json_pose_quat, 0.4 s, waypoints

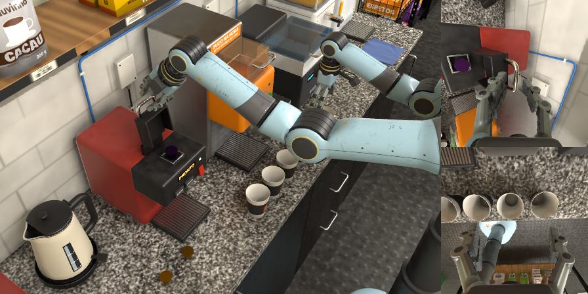R 515 -241 200, 0 0 -100, 0 -100 0, 104. L 783 311 457, 61 0 -79, 79 0 61, 30. Camera 99 959 1177, 41 -59 -70, -82 -57 0
{"right": {"position": [0.515, -0.241, 0.200], "rotation": [0.000, 1.000, 0.000, 0.000], "gripper": 0.104}, "left": {"position": [0.783, 0.311, 0.457], "rotation": [0.228, 0.668, 0.670, 0.230], "gripper": 0.030}}

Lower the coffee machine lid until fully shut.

{"left": {"position": [0.799, 0.311, 0.438], "rotation": [0.230, 0.666, 0.670, 0.232]}}
